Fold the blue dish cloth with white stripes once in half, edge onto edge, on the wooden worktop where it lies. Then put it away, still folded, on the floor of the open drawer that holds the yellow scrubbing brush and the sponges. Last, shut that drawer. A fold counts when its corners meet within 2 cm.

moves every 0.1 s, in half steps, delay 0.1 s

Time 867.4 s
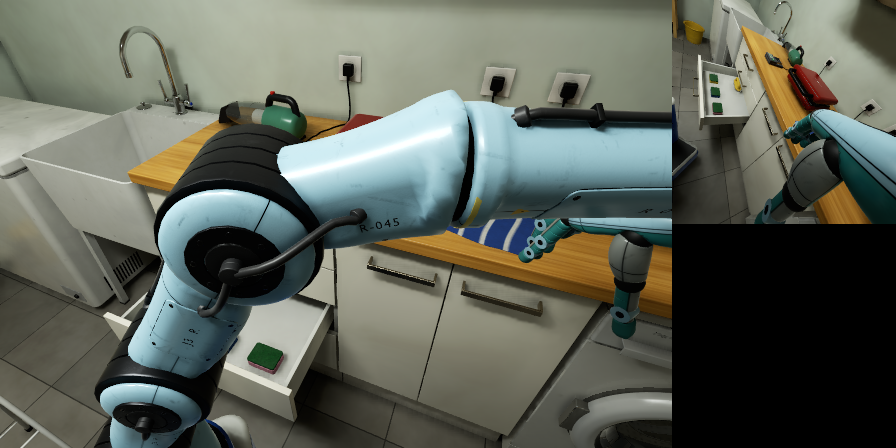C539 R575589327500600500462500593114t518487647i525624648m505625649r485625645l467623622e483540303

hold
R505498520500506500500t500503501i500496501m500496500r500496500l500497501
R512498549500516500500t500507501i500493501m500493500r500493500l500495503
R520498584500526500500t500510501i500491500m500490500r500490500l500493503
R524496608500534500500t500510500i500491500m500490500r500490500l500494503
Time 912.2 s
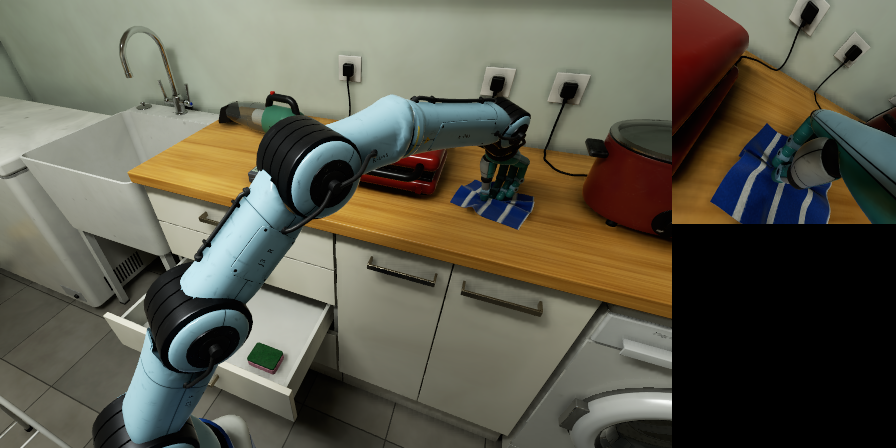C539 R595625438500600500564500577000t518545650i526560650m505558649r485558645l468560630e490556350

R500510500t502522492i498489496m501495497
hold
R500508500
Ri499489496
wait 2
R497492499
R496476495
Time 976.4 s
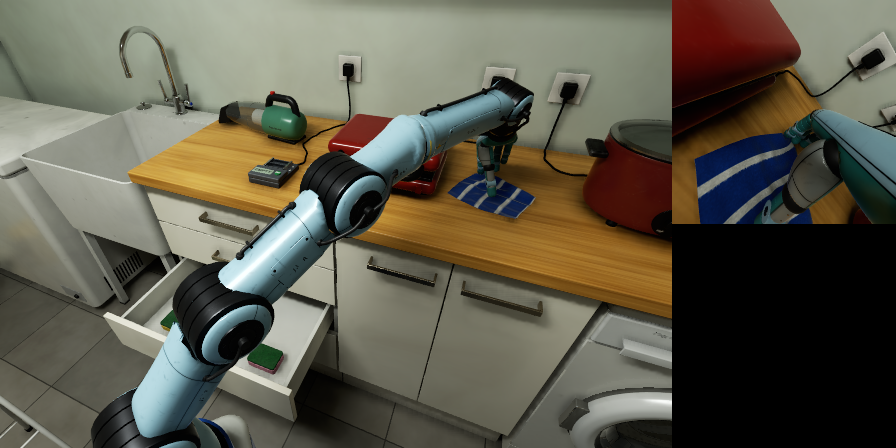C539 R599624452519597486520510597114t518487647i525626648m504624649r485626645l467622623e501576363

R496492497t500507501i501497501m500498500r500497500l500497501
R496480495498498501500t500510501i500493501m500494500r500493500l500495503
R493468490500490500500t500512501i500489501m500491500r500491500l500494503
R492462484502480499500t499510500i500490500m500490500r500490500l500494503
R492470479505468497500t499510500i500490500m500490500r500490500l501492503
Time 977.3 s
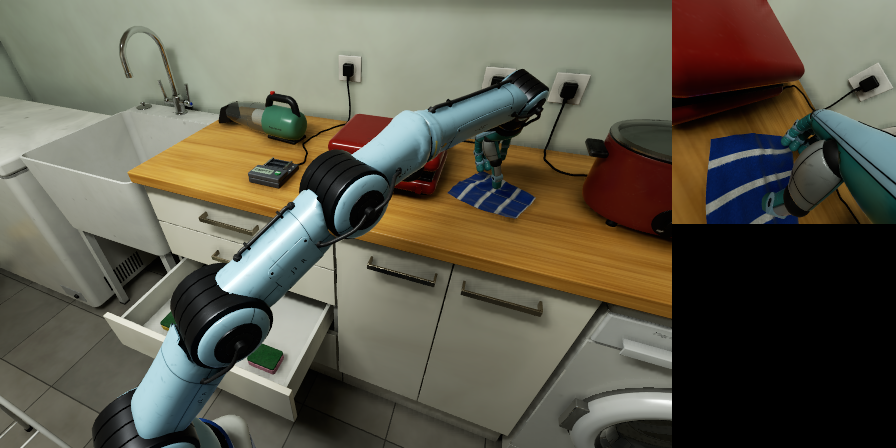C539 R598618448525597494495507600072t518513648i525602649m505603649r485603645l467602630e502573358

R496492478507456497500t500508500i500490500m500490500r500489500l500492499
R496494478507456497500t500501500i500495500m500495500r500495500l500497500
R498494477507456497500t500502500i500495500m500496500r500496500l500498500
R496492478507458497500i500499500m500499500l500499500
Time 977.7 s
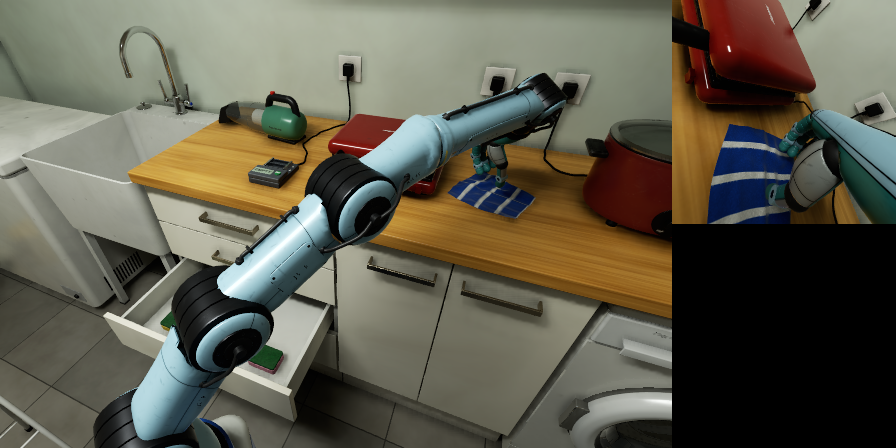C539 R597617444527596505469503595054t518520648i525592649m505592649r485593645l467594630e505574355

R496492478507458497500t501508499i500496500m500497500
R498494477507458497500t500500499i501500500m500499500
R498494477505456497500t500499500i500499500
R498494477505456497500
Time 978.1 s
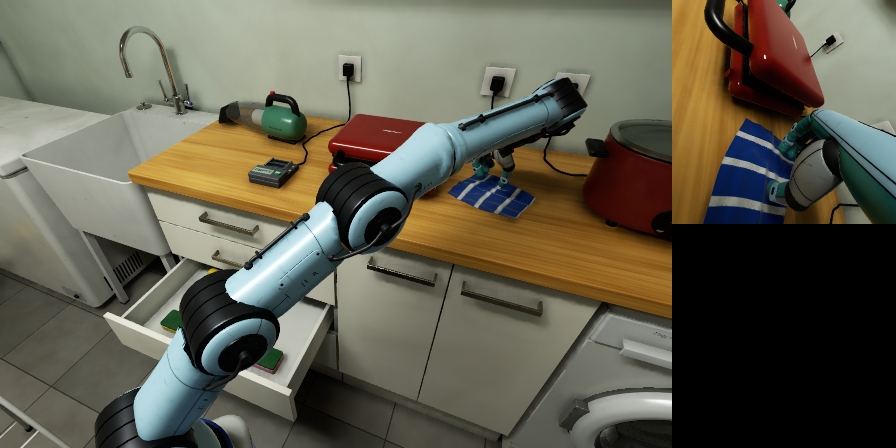C539 R597615441527595517446501584048t518524648i525589649m505589649r485591645l468592630e509577354

R499496478505458497500
R500502482505460497500
R503510488505464497500
R507524497504476498500
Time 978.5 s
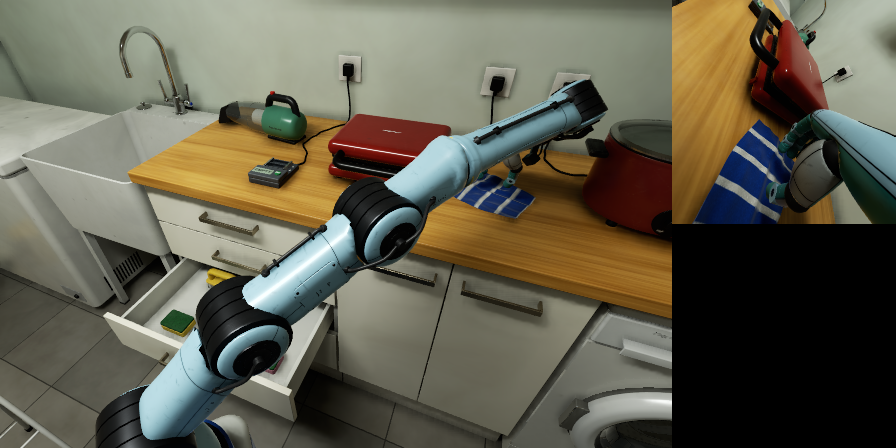C539 R596614438524593527427500568049t518522648i525589649m505590649r485591645l467592630e516585354

R508530503
R507524506
hold
hold
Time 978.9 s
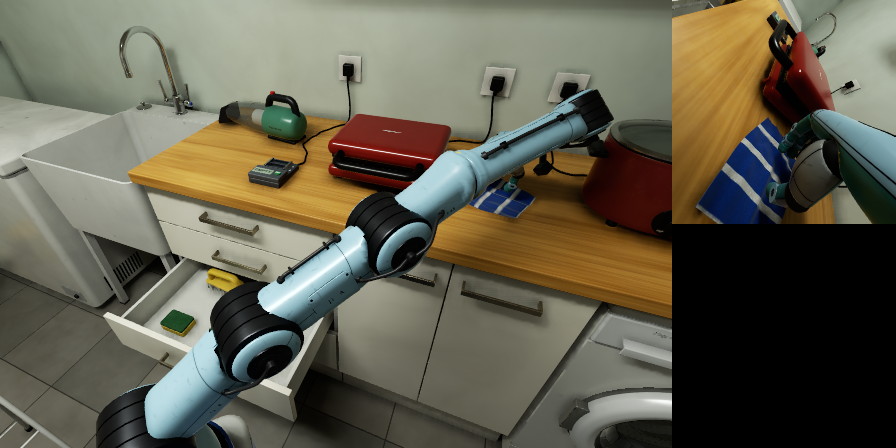C539 R598619439523593530422499562049t518522648i525589649m505590649r485591645l468592630e519590356

hold
hold
R497510504500504500500
R494522507500510500500
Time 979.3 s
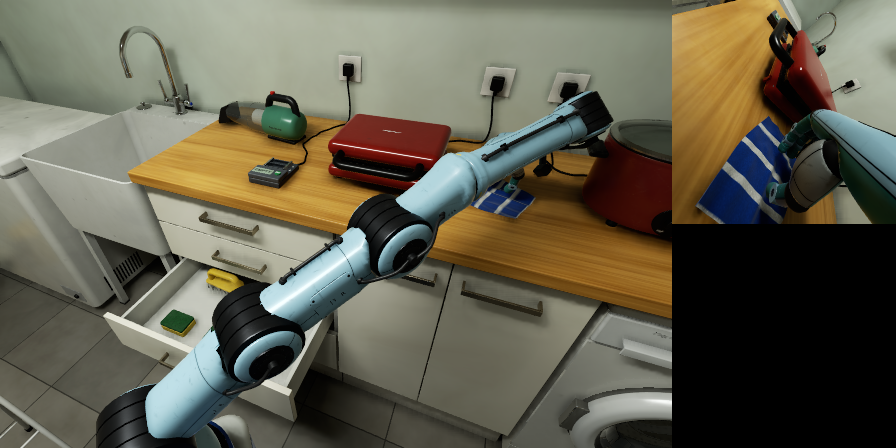C539 R598619439523593530422499562049t518522648i525589649m505590649r485591645l468592630e518590355

R493530508500514500500
R494530507499514498500
R495520504
hold
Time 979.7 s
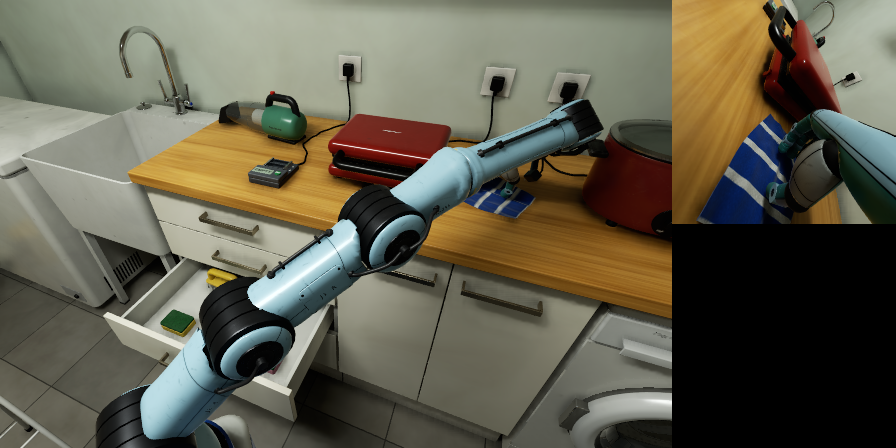C539 R597624440525593528427499568049t518522648i525589649m505590649r485591645l468592630e514584354

R498502501500502500500
hold
R500500500
hold
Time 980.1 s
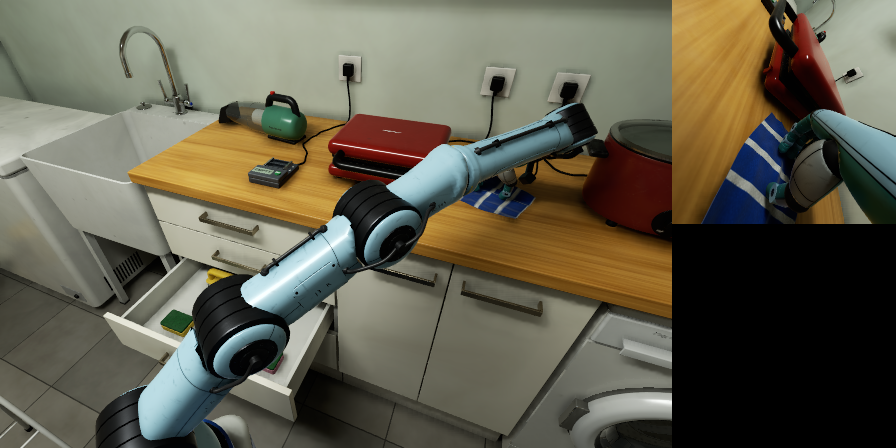C539 R597624440525593527428500569049t518522648i525589649m505590649r485591645l468592630e513583354

R500502500
R500506500
R500508500
R499510498
R499512498
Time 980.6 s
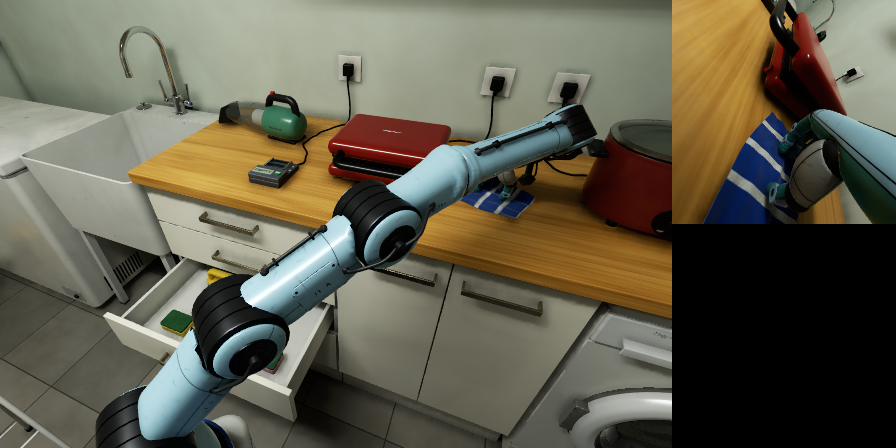C539 R597625440525593527428499569049t518522648i525589649m505590649r485591645l468592630e513583354

R500516500
R500500500i501501500
hold
hold
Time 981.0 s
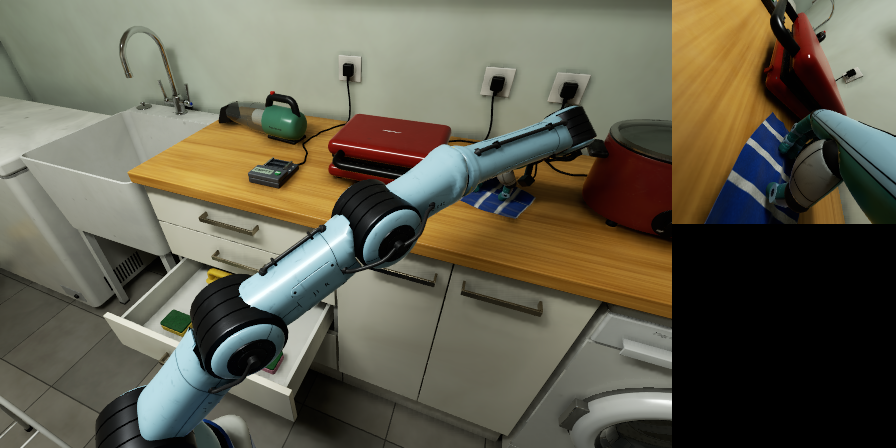C539 R597625440525593528428499569049t518522648i524589649m505590649r485591645l468592630e513583354

Ri501501501
R500500500
hold
R497502495
R492504484496500502500
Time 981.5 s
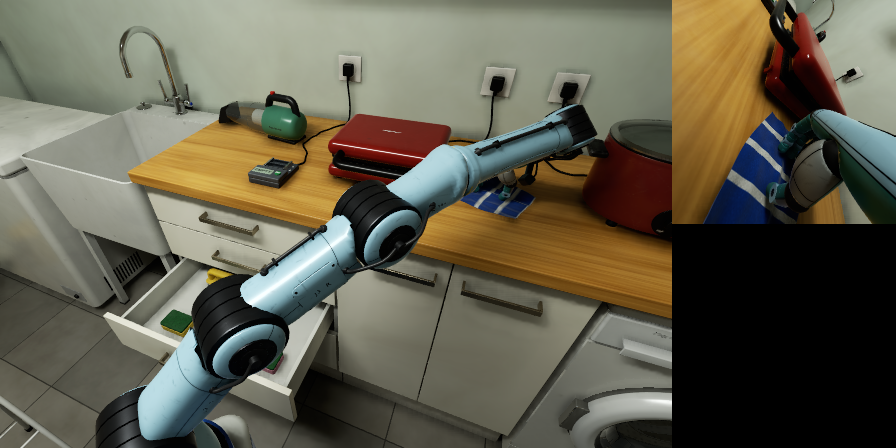C539 R597625440525593527428499569049t518522648i525589650m505590649r485591645l467592630e513583354

R486504471495500504500
R483506459494500505500
R480506452492498506500
R478506448490498507500i501500500
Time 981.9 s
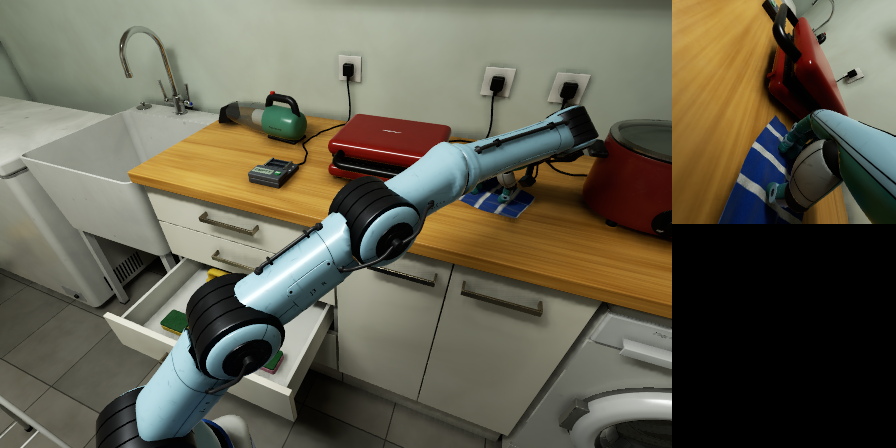C539 R595625435523594525428499569050t518522648i525590650m505590649r485591645l467592630e511578351

R477506447490500507500
R477506447490500507500i501499499
R477506447490500507500
R478506448490498507500
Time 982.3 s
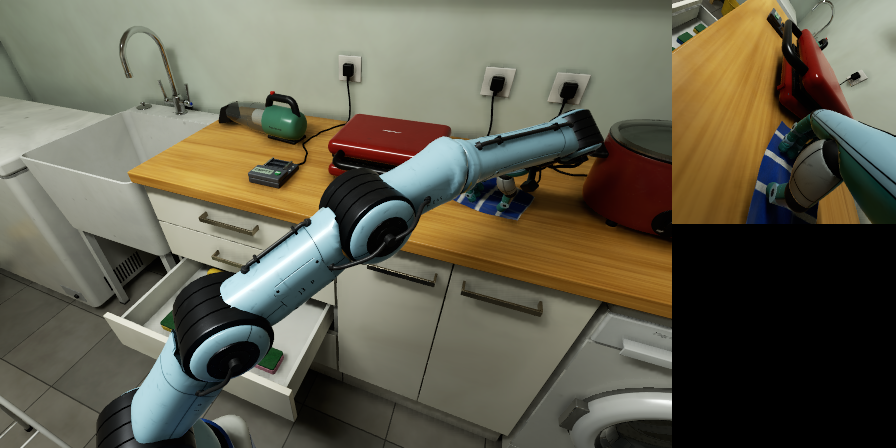C539 R590625426519596521428499569050t518522648i525590649m505590649r485591645l468592630e507573346

R477504447490498507500
R477504447490500507500
R478504448490500507500i501499501
R480506452490500507500
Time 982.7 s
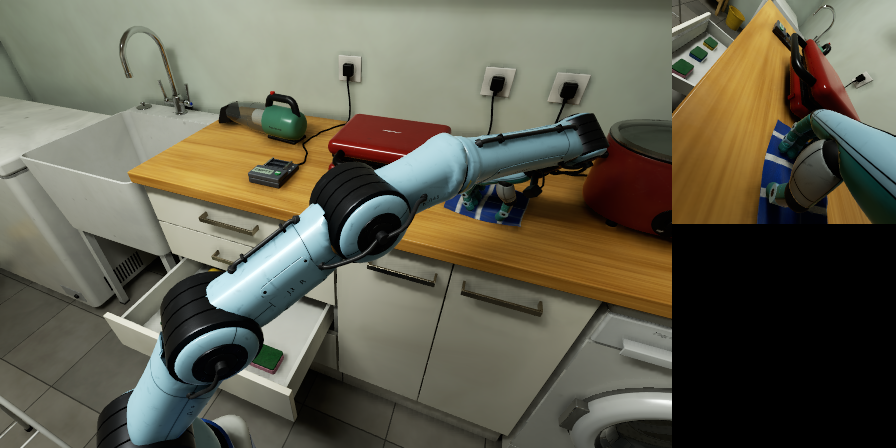C539 R586625418515597517428500569050t518522648i525590649m505590649r485591645l468592630e504568343

R484506461492500506500
R490506474
hold
hold
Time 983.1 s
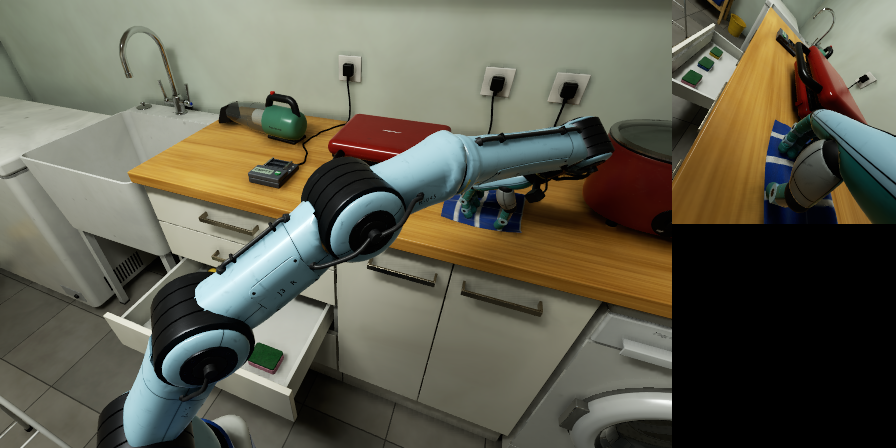C539 R584625412512598513428500569049t518522648i525589649m505590649r485591645l468592630e503566341

hold
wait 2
R499494498t500499500i501501500l500501500
R500482500497496499500
R505472511499488498500i501501500
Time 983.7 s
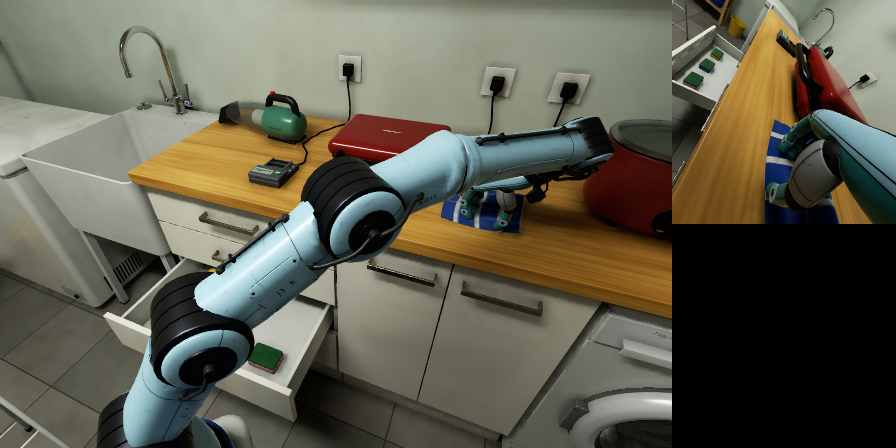C539 R584625411512598513427500569050t518522648i526590649m505590649r485591645l467593630e503566341

R510470526500480500500i500501500
R514480540500470500500i499500500
R516490548498466501500
R512496545498468501500
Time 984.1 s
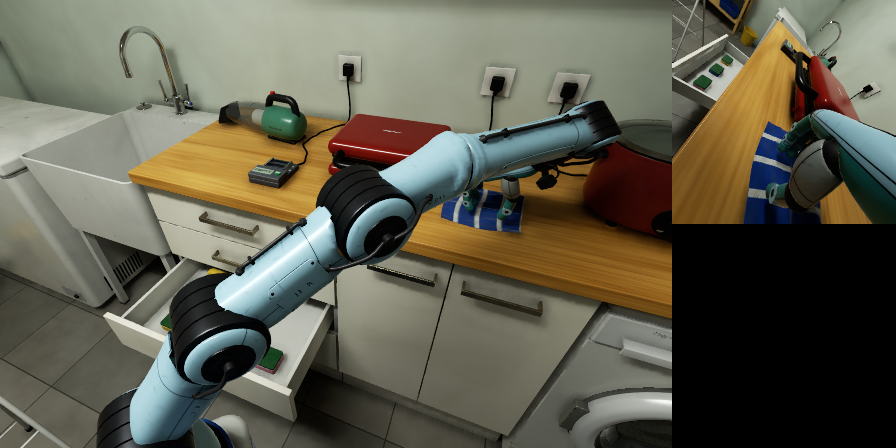C539 R586620417510598514418501557051t518521648i525590649m505590649r485591645l467593630e510575347

R511498537498474501500
R510498531500478500500
R507502525500480500500
R505514520500484500500
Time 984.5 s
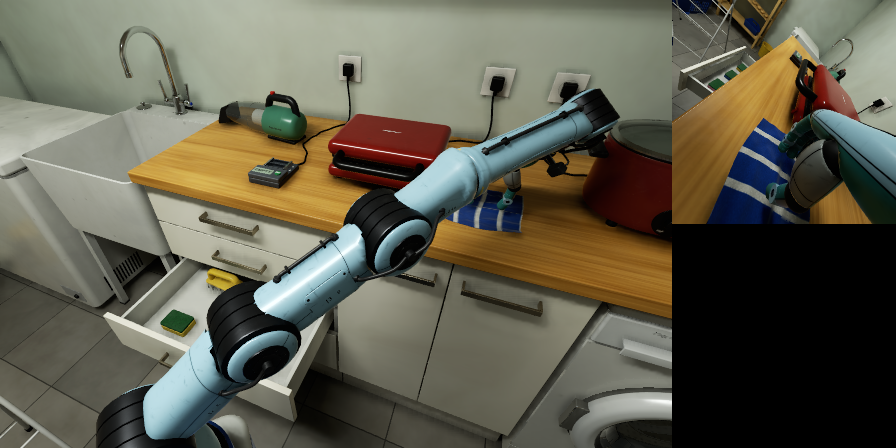C539 R587620423508598515410501544051t518521648i525590649m505590649r485591645l467593630e519591355

R501522513
R501518506498494501500
Re504510505
hold
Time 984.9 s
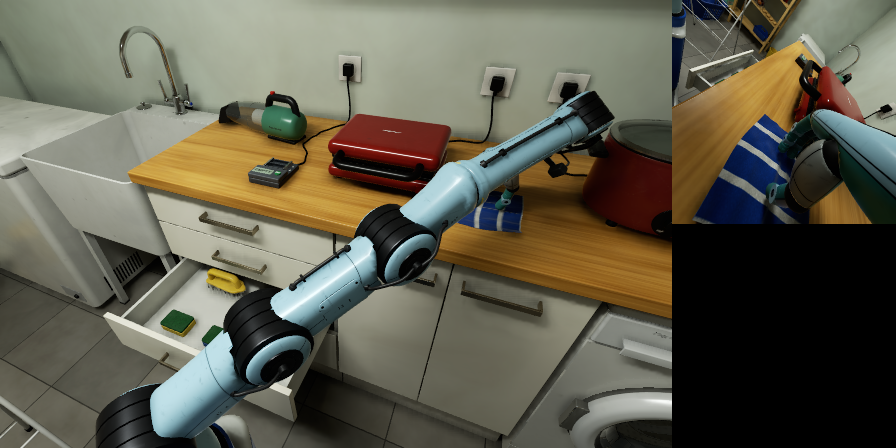C539 R588623425508599515408501540051t518521648i525590649m505590649r485591645l467593630e522598358

hold
hold
hold
hold
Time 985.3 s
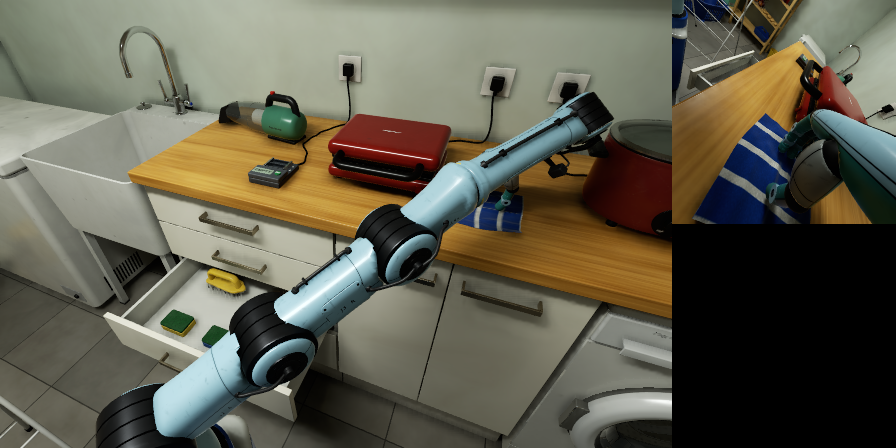C539 R588623424507599515408501540051t518521648i525590649m505590649r485591645l467593630e522597358

hold
R497500499e494490496
R495504498e487472491
R491506495e479460488
R492510497
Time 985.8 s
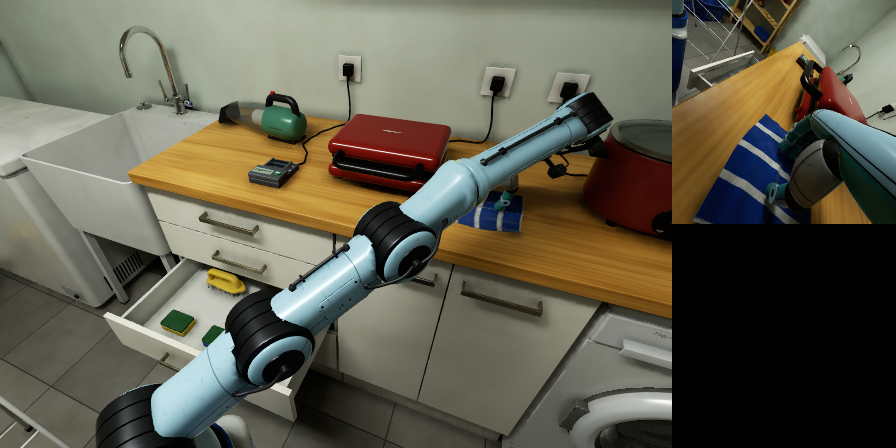C539 R587623424507599515408501540051t518521648i525590649m505590649r485591645l467593630e521594357

R495510498
R498510501
R500510500
R500510500
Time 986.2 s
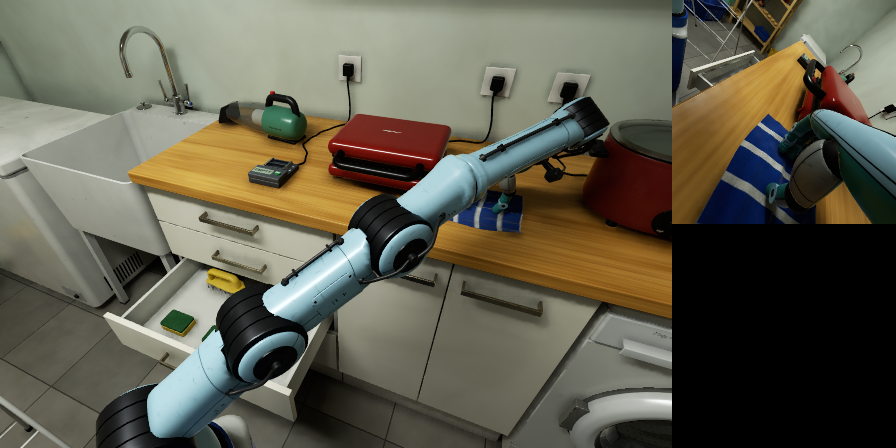C539 R586625424507599515408501540051t518521648i525590649m505590649r485591645l467593630e519591356

R500512500
R500500500
hold
hold
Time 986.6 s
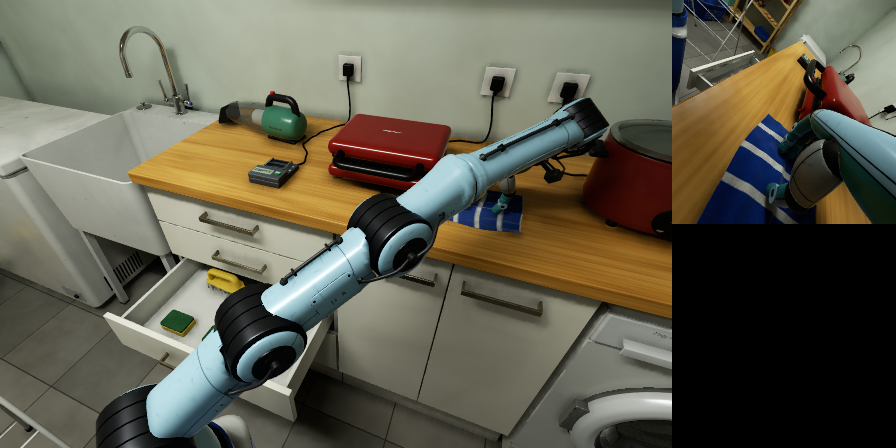C539 R586625424507599515408501540050t518521648i525590649m505590649r485591645l467593630e519591356

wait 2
Ri501501500
hold
R502502499503502501500
R502506499i500501500
R501506497503502501500
hold
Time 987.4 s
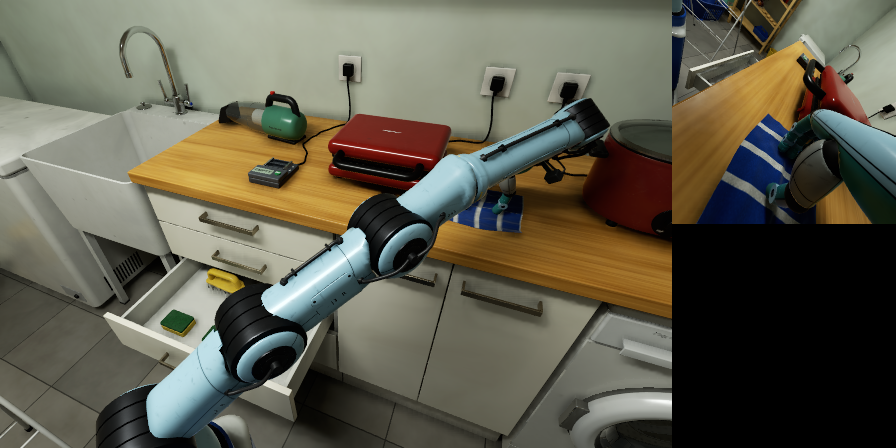C539 R586625424507599516409500541051t518521648i526590649m505590649r485591645l467593630e519590356

R503504501500508500500
R504504503498516501500
R505506502497524499500
R507506501497528499500i499500501
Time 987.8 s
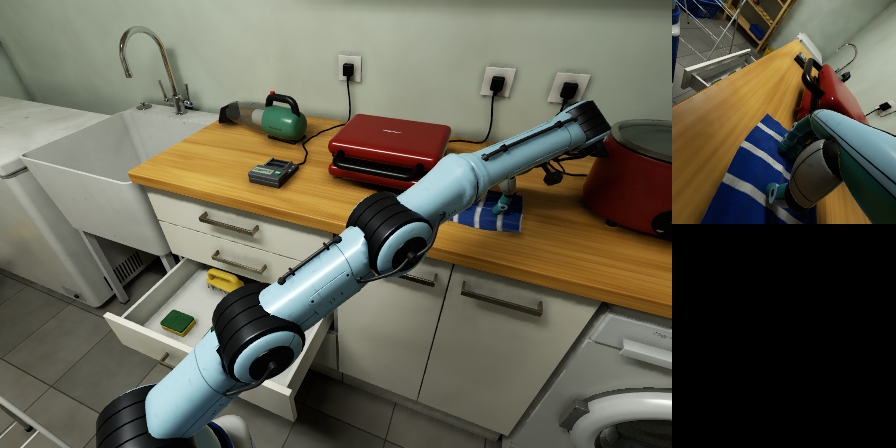C539 R587625424507599515411499546051t518521648i526590649m505590649r485591645l467593630e517587354

R509504500496530500500
R511506499496532502500
R512506501496534502500
R512506501496536502500
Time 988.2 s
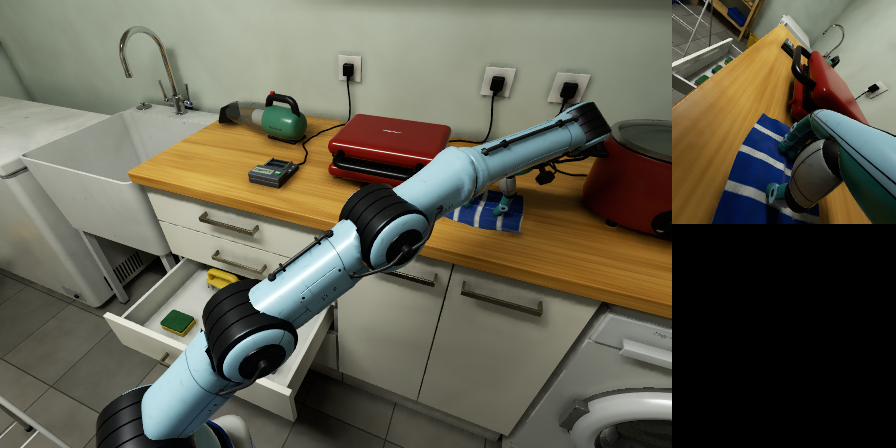C539 R588625424508599512420499560051t518521648i525591650m505590649r485591645l467593630e515582352

R512506503496538502500
R513506505496538502500i499499499
R517506508496540502500i499498499
R518504509496540502500
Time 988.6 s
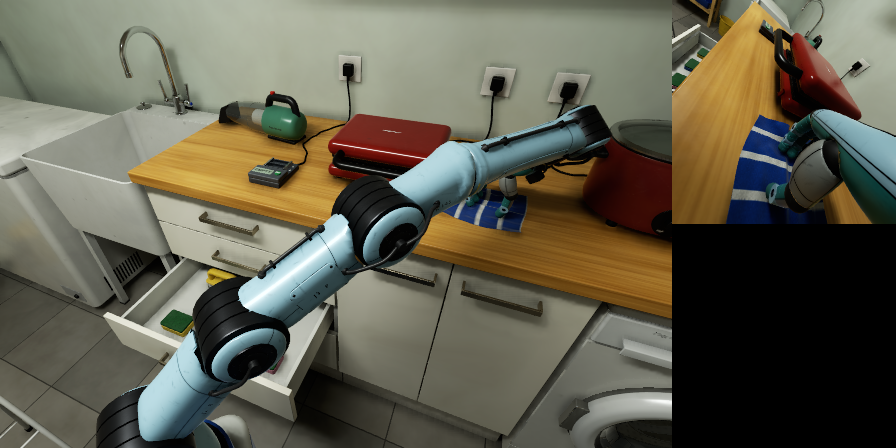C539 R590626424508599508435499576051t518521648i525591649m505590649r485591645l467593630e512577349

R517504512496542502500i500499500
R515504513497542504500
R512506516499542503500t499499500i501500500
R509506518499542503500
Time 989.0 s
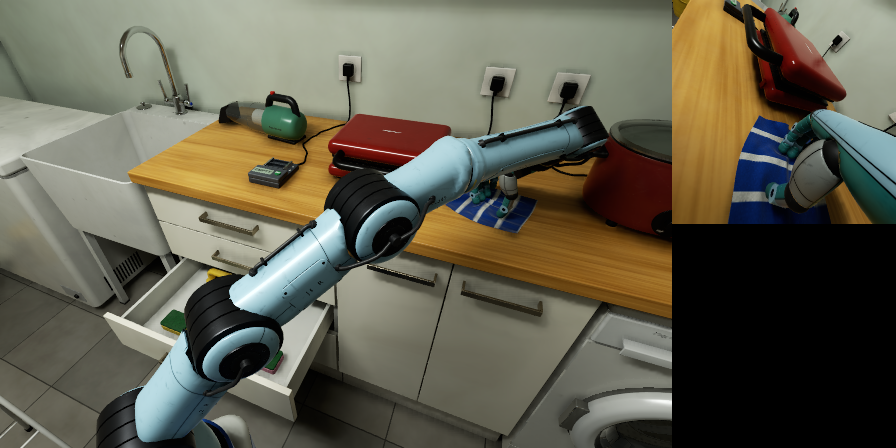C539 R593626426507600504456500590050t518521648i524589649m505590649r485591645l467593630e509574348

R506506522499542503500i500502501
R506506522498542505500
R506506522500542504500t500502500
R507506519500544504500i500504501
